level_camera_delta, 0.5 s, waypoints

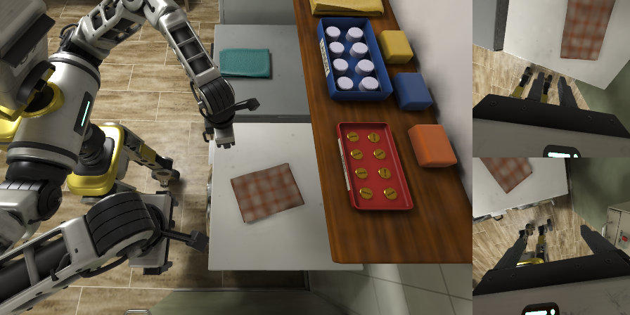R -135 482 24, 0 100 0, 0 0 -100, 110. L -24 580 291, 6 100 2, 15 1 -99, 28. Camera 1701, 1 93 37, 100 -1 0

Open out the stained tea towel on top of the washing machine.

R500500500 L545693443500486493500
